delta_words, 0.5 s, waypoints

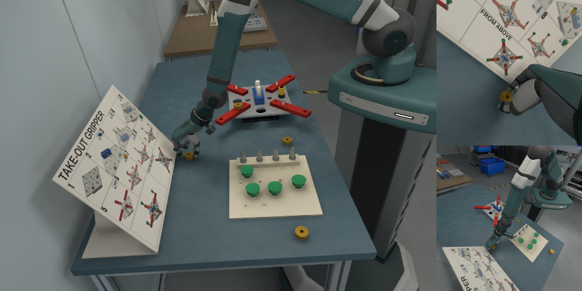R -171 626 806, 0 100 0, -99 0 12, 16, tips 15 24 124, 15 65 125, 6 44 74. Base. Camera 642, -7 59 80, 99 11 0

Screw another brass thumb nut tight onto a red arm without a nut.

R right 20 up 50 away 30 close 15t501514497i502486497m500500495 B500500500
